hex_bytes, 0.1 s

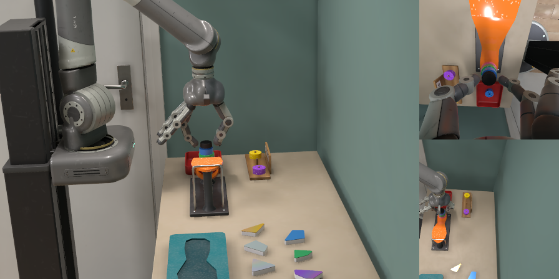R -37 615 1834, -1 100 0, -100 -1 -3, 40, tips 0 -33 176, 30 122 159, 0 31 178, -30 124 157. Camera 755, -1 32 95, 100 4 0

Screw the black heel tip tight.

7FE7FF80E80080271DB738008008008008067F2800800800800800800
